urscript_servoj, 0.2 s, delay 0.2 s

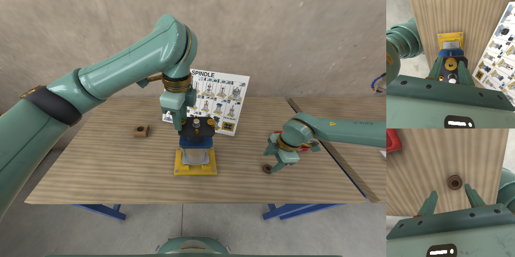R joints 105 63 -123 114 -120 75 -60, 422 -324 52, 0 0 -100, -100 -2 0, 66. L joints 93 16 -68 100 144 -144 -148, 450 39 259, 0 0 -100, 96 -29 0, 37. Torso joints 292. Base. Head 0 48. Camera 163 0 546, 67 0 -74, 0 -100 0
servoj([1.8350, 1.0945, -2.1470, 1.9816, -2.0949, 1.3096, -1.0456]) # right
rq_move(102) # right
servoj([1.6181, 0.2782, -1.1898, 1.7409, 2.5157, -2.5153, -2.5816]) # left
rq_move(170) # left
set_torso([0.292])
set_base([0.000, 0.000, 0.0000])
set_head([0.0014, 0.8386])

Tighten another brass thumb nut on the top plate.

servoj([1.7416, 0.3168, -1.3387, 1.7374, 2.4440, -2.2655, -2.0541]) # left
set_base([0.000, 0.000, -0.0001])
